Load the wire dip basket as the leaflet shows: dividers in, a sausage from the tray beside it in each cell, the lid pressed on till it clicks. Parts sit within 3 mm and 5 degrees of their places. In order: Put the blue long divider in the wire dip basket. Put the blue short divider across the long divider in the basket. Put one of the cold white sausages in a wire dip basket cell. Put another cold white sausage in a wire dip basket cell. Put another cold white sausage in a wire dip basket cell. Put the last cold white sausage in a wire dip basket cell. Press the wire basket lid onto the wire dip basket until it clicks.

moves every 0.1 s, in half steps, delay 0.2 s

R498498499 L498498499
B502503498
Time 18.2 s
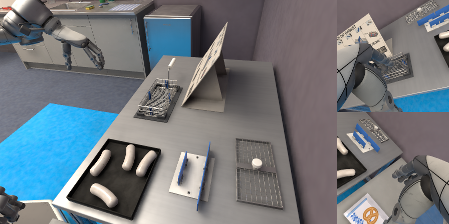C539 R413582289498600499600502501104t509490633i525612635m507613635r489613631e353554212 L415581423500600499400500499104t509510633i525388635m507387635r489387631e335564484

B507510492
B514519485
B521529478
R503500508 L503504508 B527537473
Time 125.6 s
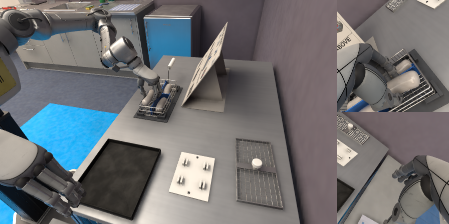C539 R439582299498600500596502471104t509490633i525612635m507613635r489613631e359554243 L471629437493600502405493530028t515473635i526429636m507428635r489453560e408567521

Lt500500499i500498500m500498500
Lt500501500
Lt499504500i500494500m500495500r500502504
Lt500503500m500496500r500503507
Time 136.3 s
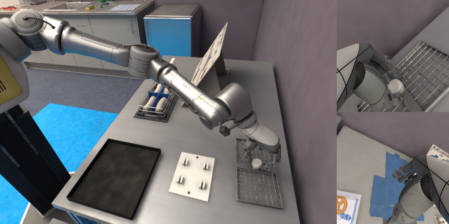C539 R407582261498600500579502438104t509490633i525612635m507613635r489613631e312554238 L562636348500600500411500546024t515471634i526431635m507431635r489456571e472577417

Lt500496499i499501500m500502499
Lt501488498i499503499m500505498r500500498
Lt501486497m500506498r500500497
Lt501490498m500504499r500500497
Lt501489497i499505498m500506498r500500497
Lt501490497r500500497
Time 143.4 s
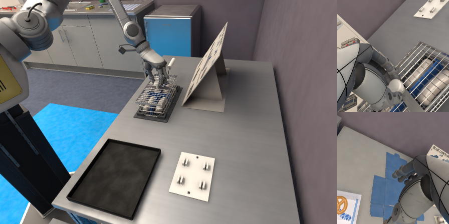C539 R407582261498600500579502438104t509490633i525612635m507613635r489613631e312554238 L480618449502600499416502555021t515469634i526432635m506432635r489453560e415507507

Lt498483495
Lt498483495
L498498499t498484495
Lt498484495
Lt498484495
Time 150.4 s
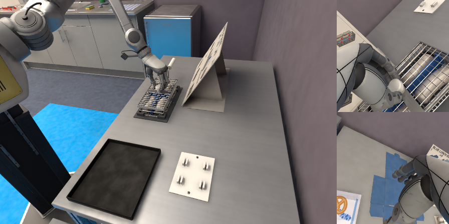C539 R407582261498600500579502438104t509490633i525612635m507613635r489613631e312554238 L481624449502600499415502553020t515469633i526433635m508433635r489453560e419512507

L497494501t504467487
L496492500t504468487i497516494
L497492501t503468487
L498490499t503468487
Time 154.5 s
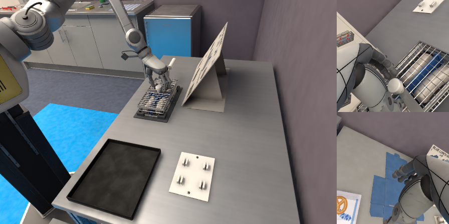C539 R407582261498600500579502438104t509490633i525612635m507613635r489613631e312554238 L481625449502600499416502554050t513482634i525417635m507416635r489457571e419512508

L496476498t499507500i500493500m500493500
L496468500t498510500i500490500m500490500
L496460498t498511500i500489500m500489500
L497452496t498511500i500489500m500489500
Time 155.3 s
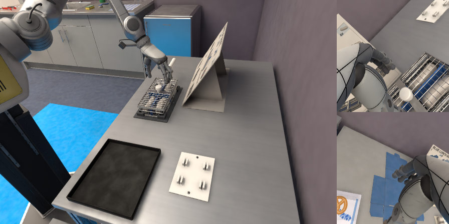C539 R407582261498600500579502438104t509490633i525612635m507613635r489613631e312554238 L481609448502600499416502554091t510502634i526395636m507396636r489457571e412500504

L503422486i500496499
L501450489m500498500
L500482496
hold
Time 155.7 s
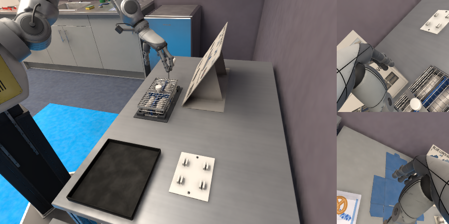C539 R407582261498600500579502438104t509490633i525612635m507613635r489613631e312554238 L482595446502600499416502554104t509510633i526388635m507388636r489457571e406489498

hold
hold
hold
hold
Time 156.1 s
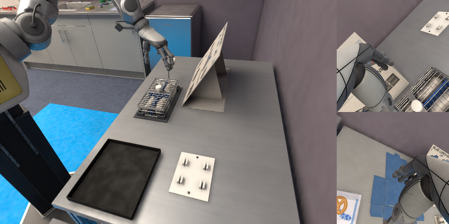C539 R407582261498600500579502438104t509490633i525612635m507613635r489613631e312554238 L482594446502600499416502554104t509510633i526388635m507388636r489457571e406489499

hold
hold
hold
hold
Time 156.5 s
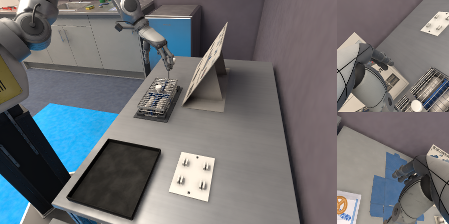C539 R407582261498600500579502438104t509490633i525612635m507613635r489613631e312554238 L482594446502600499416502554104t509510633i526388635m507388636r489457571e406489499

hold
hold
hold
hold
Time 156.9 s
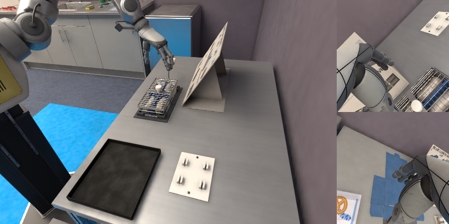C539 R407582261498600500579502438104t509490633i525612635m507613635r489613631e312554238 L482594446502600499416502554104t509510633i526388635m507388636r489457571e406489499

hold
hold
hold
hold
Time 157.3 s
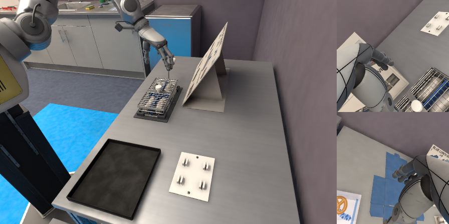C539 R407582261498600500579502438104t509490633i525612635m507613635r489613631e312554238 L482594446502600499416502554104t509510633i526388635m507388636r489457571e406489499

done
